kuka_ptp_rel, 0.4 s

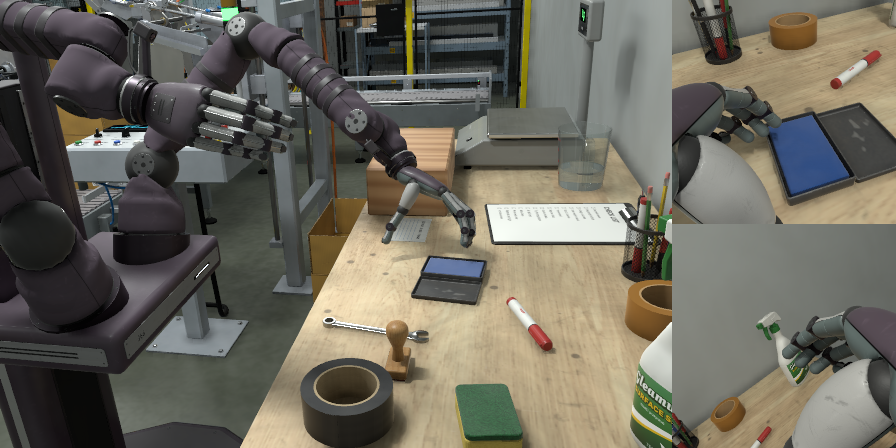R joints 36 -37 34 130 44 6 22, 495 -229 342, 74 52 -42, 62 -77 14, 114, tips 15 -24 137, 21 109 141, 4 109 141, -13 110 136, -28 111 118. L joints 9 32 22 102 -7 9 8, 673 70 46, 0 -52 -85, -99 13 -8, 114, tips 15 32 133, 21 -117 136, 4 -117 136, -13 -118 132, -29 -118 114. Torso joints 480. Camera 777 -994 519, -23 90 -37, 97 22 -7

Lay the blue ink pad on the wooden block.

R: PTP_REL {A1 -0.04, A2 -0.11, A3 -0.04, A4 0.05, A5 0.01, A6 0.05, A7 0.01}
L: PTP_REL {A1 -7.74, A2 6.65, A3 -5.10, A4 -9.30, A5 -1.87, A6 1.39, A7 3.96}
